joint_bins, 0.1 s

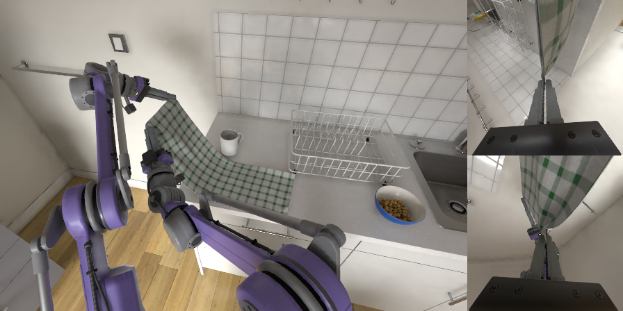R joints -52 33 123 -137 23 102, 519 392 282, 80 56 23, -40 77 -49, 3. L joints 33 50 72 60 77 -25, 705 401 294, 62 -58 -53, 0 67 -74, 3. Torso joints 332. Camera 37 18 707, 71 16 -69, 22 -98 0

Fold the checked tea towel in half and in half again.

128 126 126 136 126 121 0 129 132 125 130 130 130 15 128
